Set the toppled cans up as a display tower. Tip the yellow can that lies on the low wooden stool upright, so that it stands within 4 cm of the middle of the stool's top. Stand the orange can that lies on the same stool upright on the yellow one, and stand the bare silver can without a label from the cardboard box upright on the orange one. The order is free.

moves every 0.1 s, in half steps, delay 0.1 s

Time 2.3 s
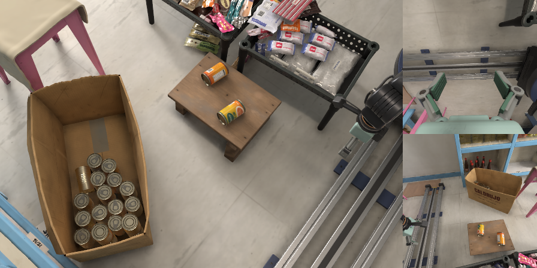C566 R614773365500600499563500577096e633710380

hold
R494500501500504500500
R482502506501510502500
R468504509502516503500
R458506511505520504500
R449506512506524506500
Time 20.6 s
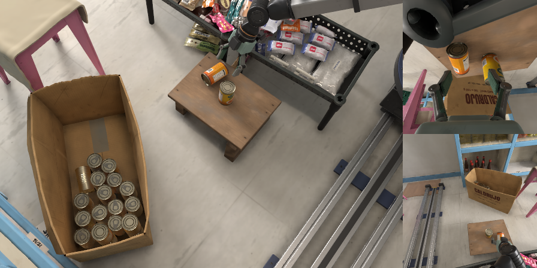C566 R531813453464589473561500420075e573752466

R467528515510500489500
R478526506506500494500
R484526500
R489528497
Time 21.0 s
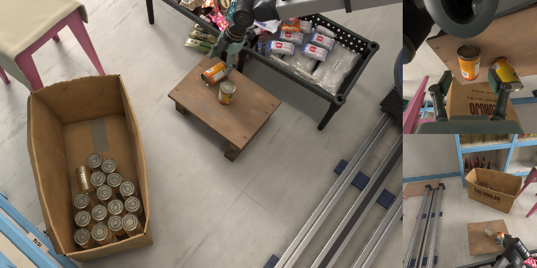C566 R525818456471593479561500420075e563754466

R489530497
R491532496
R491530496
R491528493
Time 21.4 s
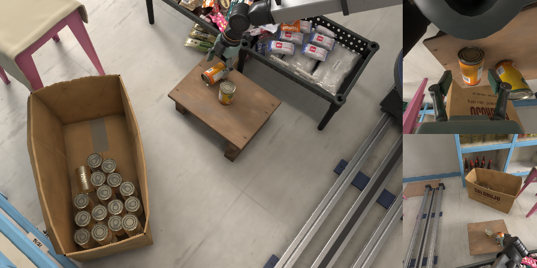C566 R523823456472594479561500420075e561759466

R491526493
R493524492
R496522493
R497520495
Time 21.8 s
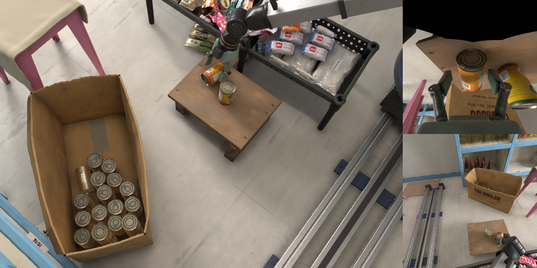C566 R521827455472594479561501421075e559763465

R497518495
hold
R499506498
hold
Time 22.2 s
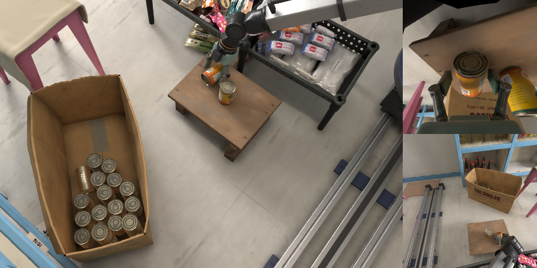C566 R521831454472594479561501421075e559766464

hold
R500500500500500500460
R500500500500500500460
R500500500500500500460
R500500500500500500460
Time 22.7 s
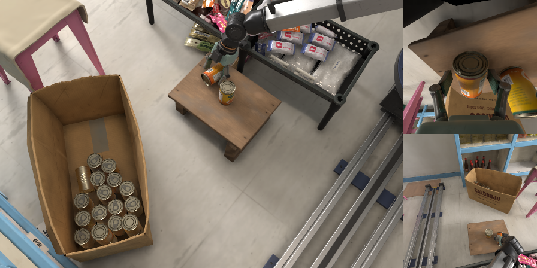C566 R521831454472594479561501420068e559766464

R500500500500500500460
R500500500500500500490
R500500500500500500490
R500500500500500500490
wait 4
R500494500501500497500
R500486500502500496500
R499470498504500495500
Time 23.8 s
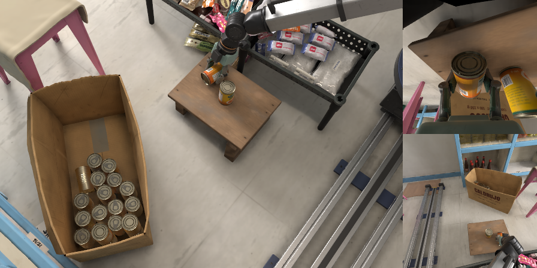C566 R521830454473594479561500420051e558766464

R501458497507500491500
R502442499509498488500
R501432502513496483500
R504428502517494481500
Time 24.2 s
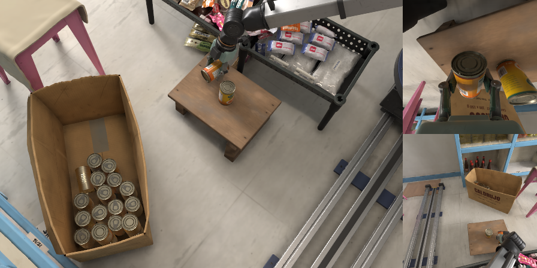C566 R521823454478596483561500421051e556760462

R504430500517492478500
R504434500521492476500
R502440499522490475500
R503450498525488471500
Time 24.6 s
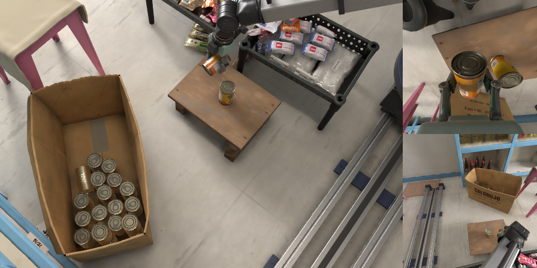C566 R521811454491599493565500424051e551747458

R501458495527486470500
R506468490529484471500
R506472487530480473500
R510478482529478474500
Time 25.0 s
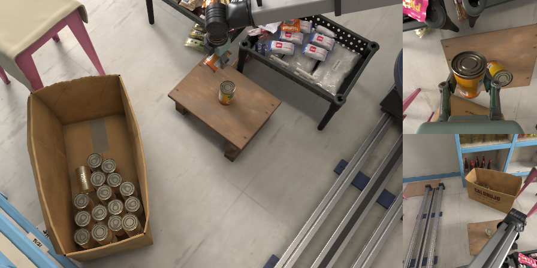C566 R522805453508599509571501429051e542741450

R509480481529478474500
R511482480530478476500
R511482480531476477500
R513484478532476479500
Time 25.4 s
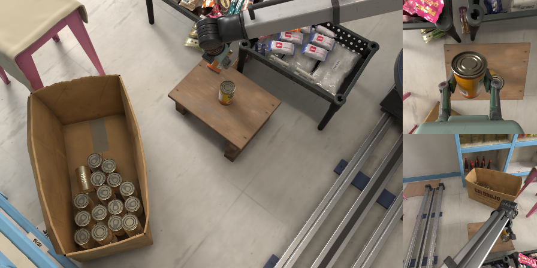C566 R524801450520594527580501440051e537740437

R511484480532476479500
R512486477533476481500
R509488476534476482500
R512490472534476482500
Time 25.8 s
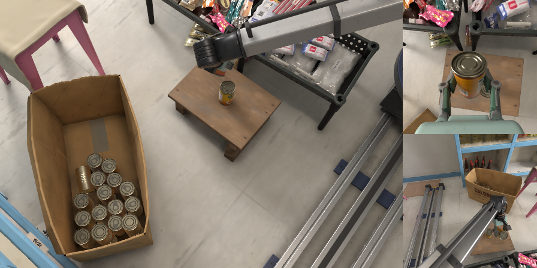C566 R526799446525584547588500452051e535743424

R511488475533476485500
R511488475534474487500
R511486475535474489500
R510488473535474489500
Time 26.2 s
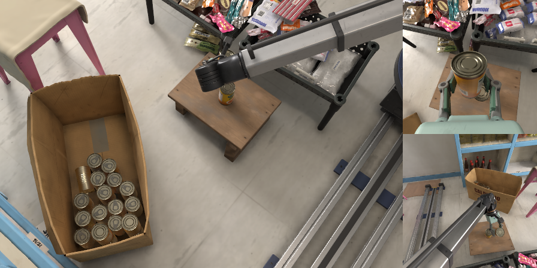C566 R528797442524571567594501466051e536748410

R509490472535476489500
R509494472536476490500
R509500472535476493500
R511510475534478494500
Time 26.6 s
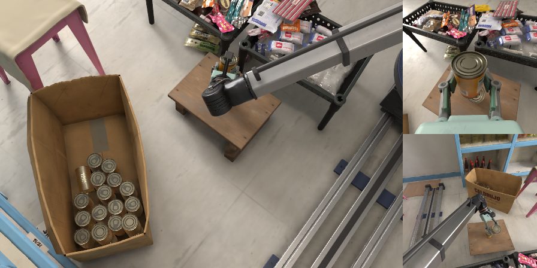C566 R529796437517554583598500480051e541755398

R510520478528482497500
R509524483524486497500
R506528487518490499500
R504522491511494498500
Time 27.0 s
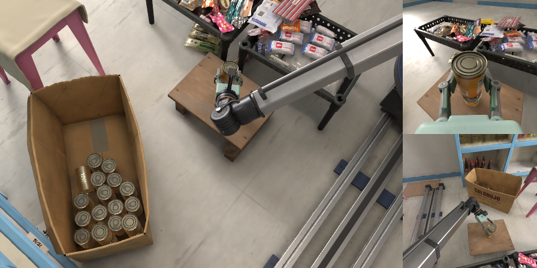C566 R531799433509539592600500491051e547765389

R503518494504496500500
hold
R502504499
hold
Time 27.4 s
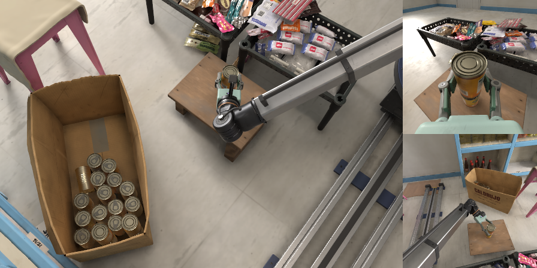C566 R531802432506535593600500493051e549771387

hold
R500500500
R499502498
R499506498
R499508498
R499508498
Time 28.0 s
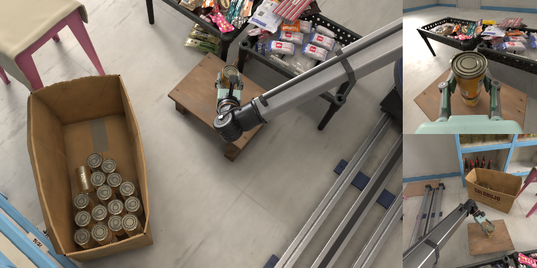C566 R531802432506536593600500493051e549771387

R497506499
R500504500
R500504500
hold
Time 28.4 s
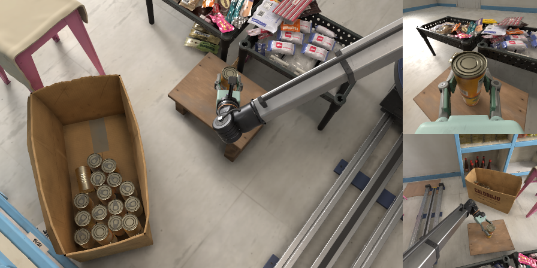C566 R531804432506536593600500493051e548773387

R500502500
R499502498
R499504498
hold
R500500500
